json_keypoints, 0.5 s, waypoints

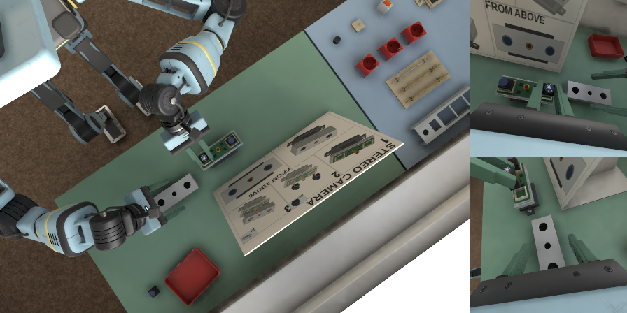R 572 43 52, 11 64 -76, 99 -17 0, 76. L 550 181 103, 69 -7 -72, -10 -100 0, 23. Base. Camera 650 206 992, -5 4 -100, 65 76 0
{"right": {"points": [559.1, -34.0, 143.0, 524.9, 51.2, 52.1, 619.2, 35.4, 52.1]}, "left": {"points": [467.0, 189.0, 189.0, 548.1, 159.7, 102.8, 552.2, 202.1, 102.8]}, "base": [0.0, 0.0, 0.000]}

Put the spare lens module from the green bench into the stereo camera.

{"right": {"points": [564.2, -81.7, 167.6, 578.1, 1.8, 77.4, 629.8, -28.0, 77.5]}, "left": {"points": [459.1, 281.0, 207.8, 541.1, 263.0, 121.5, 543.0, 283.1, 121.5]}, "base": [0.1, 0.1, 0.000]}
